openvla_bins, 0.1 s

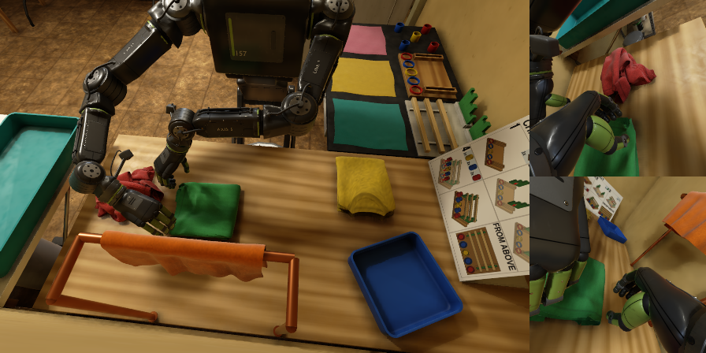R -289 126 760, 23 59 77, 89 20 -41, 36, tips 15 21 124, 21 72 125, 4 72 126, -12 73 122, -28 75 109. L -276 -9 845, 15 45 88, 88 -46 8, 36, tips 15 -21 125, 21 -72 125, 4 -72 126, -12 -73 122, -28 -74 110. Base. Camera 812, 0 -52 -86

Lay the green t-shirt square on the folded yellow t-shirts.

129 128 128 128 128 128 95 128 128 128 128 128 128 128 128 128 128 128 128 128 128 128 129 128 128 128 128 128 95 128 128 128 128 128 128 128 128 128 128 128 128 128 128 128 128 121 132
